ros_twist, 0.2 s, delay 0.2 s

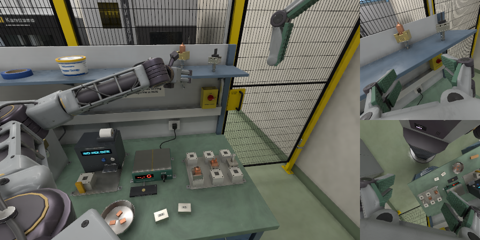R 351 28 711, 0 0 -100, 0 100 0, 112. L 643 490 562, 90 32 -28, 34 -94 1, 101. Camera 97 58 754, 68 52 -52, 61 -79 0

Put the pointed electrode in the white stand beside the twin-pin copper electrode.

right_twist: {linear: {x: 0.000, y: 0.000, z: 0.000}, angular: {x: 0.00, y: 0.00, z: 0.00}}
right_gripper: {position: 0.112}
left_twist: {linear: {x: 0.120, y: 0.137, z: 0.138}, angular: {x: 0.05, y: -0.03, z: -0.21}}
left_gripper: {position: 0.104}
